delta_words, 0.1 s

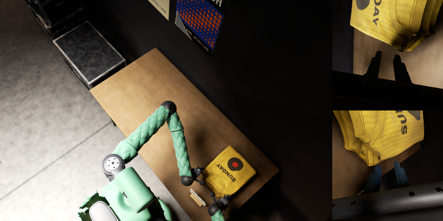R 374 2047 307, 54 69 47, 52 -72 46, 28. L 203 2047 506, 54 69 47, -53 72 -45, 28. Base. Camera 2184, -3 90 44, 100 3 0

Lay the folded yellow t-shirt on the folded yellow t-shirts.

R right 3 up 13 near 9 tipaway 0 L left 8 up 13 away 5 tipaway 0 B500500500
